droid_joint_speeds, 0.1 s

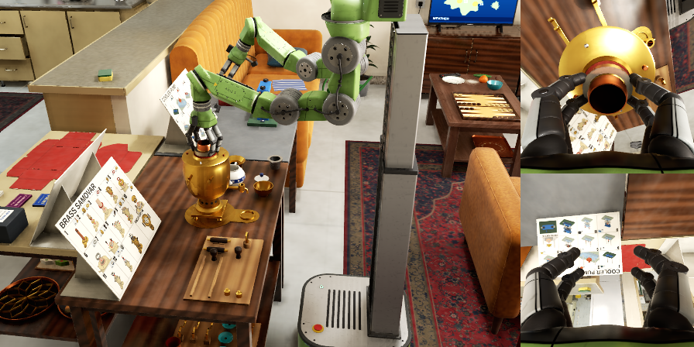R joints 30 -8 75 53 159 109 31, 607 -420 355, 52 -2 -86, 5 100 1, 76, tips 18 -46 147, 18 46 147, -18 46 147, -18 -46 147. L joints -11 0 70 38 52 -137 36, 571 108 278, 0 0 -100, -89 45 0, 58, tips 19 37 146, 18 -37 146, -18 -36 146, -18 37 146. Torso joints 837. Base. Camera 106 1730 1111, 14 -86 -49, -99 -15 -2

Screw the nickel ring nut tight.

[0.00, 0.00, 0.00, 0.00, 0.00, 0.00, 0.00, 0.40, 0.000, 0.000, 0.000, 0.000, 0.000, 0.000, 0.000, 0.000, 0.000, 0.000, 0.000, 0.000, -0.01, 0.04, -0.23, 0.30, 0.14, -0.21, -1.87, 0.66, 0.000, 0.000, 0.000, 0.000, 0.000, 0.000, 0.000, 0.000, 0.000, 0.000, 0.000, 0.000, 0.000, 0.000, 0.000, 0.00]
